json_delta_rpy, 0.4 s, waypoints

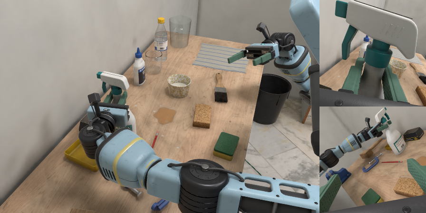R 400 -267 1104, 57 82 -9, 74 -55 -38, 110. L 738 36 1068, 20 -98 -1, -98 -20 1, 30. Camera 354 660 1594, 28 -73 -62, -93 -37 0

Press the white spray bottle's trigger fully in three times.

{"right": {"position": {"x": 3.8, "y": 1.5, "z": 5.0}, "grip": 0.93}, "left": {"position": {"x": 0.4, "y": 0.0, "z": 14.1}, "grip": 0.01}}
